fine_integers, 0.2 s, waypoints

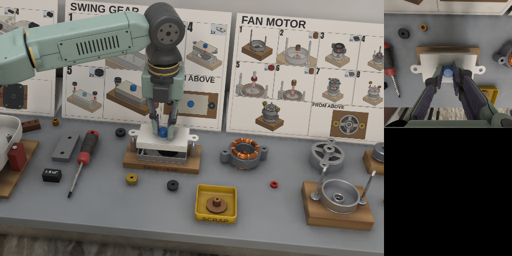R 673 -400 97, 1 0 -100, -17 -99 0, 20. Camera -65 -363 686, 78 -11 -62, -10 -99 5
67332,-39984,9746,31284,-2673,83,2009

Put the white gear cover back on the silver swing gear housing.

67229,-39945,9505,31279,-2675,18,1427
